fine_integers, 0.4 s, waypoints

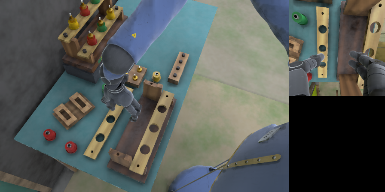R 607 131 152, -5 -3 -100, -94 -34 6, 75, tips 0 -49 177, 15 48 178, -15 48 178. Base. Camera 289 363 944, 33 -38 -86, -73 -68 2
60679,13063,15249,25262,-17785,-394,7474,0,-4945,17659,1517,4767,17822,-1517,4791,17814,0,0,0

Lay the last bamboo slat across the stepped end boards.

67065,15967,6585,25587,-18231,-35,7559,0,-4982,17661,1517,4811,17823,-1517,4811,17803,-1,0,0
